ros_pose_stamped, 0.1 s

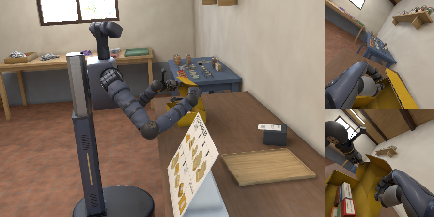R 539 -86 949, 29 68 -67, 26 62 74, 3, tips 15 37 124, 21 56 126, 4 56 126, -12 56 122, -28 59 110. L 541 159 974, 96 1 -28, 1 -100 -1, 0, tips 14 -42 124, 21 -54 125, 5 -53 124, -10 -43 56, -22 -42 51. Base. Camera -21 -1927 1517, 19 93 -31, 97 -22 -6
right_pose: {position: {x: 0.5389, y: -0.0863, z: 0.9487}, orientation: {x: 0.183, y: 0.895, z: 0.399, w: 0.083}}
right_gripper: {position: 0.0035}
right_thumb: {thumb_x: 0.0152, thumb_y: 0.0374, thumb_z: 0.1239}
right_index: {index_x: 0.0212, index_y: 0.0558, index_z: 0.1256}
right_middle: {middle_x: 0.0042, middle_y: 0.0560, middle_z: 0.1256}
right_ring: {ring_x: -0.0122, ring_y: 0.0561, ring_z: 0.1215}
right_little: {little_x: -0.0280, little_y: 0.0587, little_z: 0.1095}
left_pose: {position: {x: 0.5411, y: 0.1590, z: 0.9744}, orientation: {x: -0.801, y: 0.001, z: -0.598, w: 0.006}}
left_gripper: {position: 0.0000}
left_thumb: {thumb_x: 0.0137, thumb_y: -0.0416, thumb_z: 0.1239}
left_index: {index_x: 0.0209, index_y: -0.0539, index_z: 0.1247}
left_middle: {middle_x: 0.0055, middle_y: -0.0532, middle_z: 0.1245}
left_ring: {ring_x: -0.0101, ring_y: -0.0434, ring_z: 0.0557}
left_little: {little_x: -0.0220, little_y: -0.0417, little_z: 0.0506}
base: {forward: 0.0000, left: 0.0000, turn_left: 0.000}

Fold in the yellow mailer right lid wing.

right_pose: {position: {x: 0.5339, y: -0.0866, z: 0.9415}, orientation: {x: 0.182, y: 0.896, z: 0.397, w: 0.082}}
right_gripper: {position: 0.0052}
right_thumb: {thumb_x: 0.0151, thumb_y: 0.0370, thumb_z: 0.1244}
right_index: {index_x: 0.0206, index_y: 0.0563, index_z: 0.1257}
right_middle: {middle_x: 0.0040, middle_y: 0.0575, middle_z: 0.1266}
right_ring: {ring_x: -0.0122, ring_y: 0.0568, ring_z: 0.1215}
right_little: {little_x: -0.0279, little_y: 0.0592, little_z: 0.1095}
left_pose: {position: {x: 0.5323, y: 0.1578, z: 0.9689}, orientation: {x: -0.791, y: 0.001, z: -0.612, w: 0.006}}
left_thumb: {thumb_x: 0.0133, thumb_y: -0.0736, thumb_z: 0.1069}
left_index: {index_x: 0.0199, index_y: -0.0379, index_z: 0.1177}
left_middle: {middle_x: 0.0053, middle_y: -0.0383, middle_z: 0.1163}
left_ring: {ring_x: -0.0102, ring_y: -0.0436, ring_z: 0.0556}
left_little: {little_x: -0.0213, little_y: -0.0409, little_z: 0.0513}
